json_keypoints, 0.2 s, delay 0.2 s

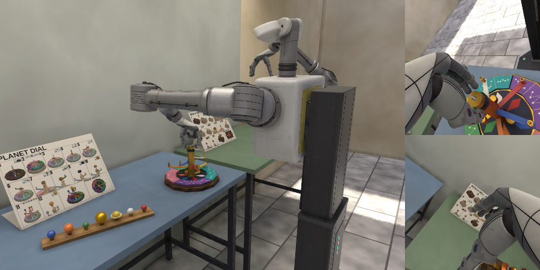R 409 -525 522, 0 0 -100, 100 0 0, 104, tips 9 -10 133, 25 112 135, 7 113 135, -11 113 131. L 552 -49 189, -1 0 -100, 69 73 0, 38, tips 14 -24 134, 25 -78 135, 7 -77 135, -11 -44 71. Base. Camera -329 1010 611, 58 -77 -26, -80 -60 -1
{"right": {"points": [408.8, -525.4, 641.6, 346.7, -525.1, 521.7, 470.4, -525.1, 521.5], "thumb": [8.8, -9.9, 133.1], "index": [24.9, 112.3, 134.9], "middle": [6.5, 112.7, 135.3], "ring": [-11.4, 113.1, 131.3]}, "left": {"points": [552.7, -49.1, 309.3, 571.6, -27.8, 189.2, 531.8, -69.9, 189.4], "thumb": [14.1, -23.6, 134.0], "index": [25.3, -77.9, 135.4], "middle": [6.9, -77.4, 134.8], "ring": [-10.8, -43.6, 71.4]}, "base": [0.0, 0.0, 0.000]}

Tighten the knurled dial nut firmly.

{"right": {"points": [408.5, -525.6, 641.4, 346.5, -525.5, 521.5, 470.2, -525.5, 521.3]}, "left": {"points": [550.7, -47.0, 309.0, 552.7, -20.2, 188.5, 549.6, -78.1, 189.5], "thumb": [13.8, -23.4, 134.0], "index": [25.4, -78.6, 135.4], "ring": [-10.8, -43.3, 70.7]}, "base": [0.0, -0.1, 0.000]}
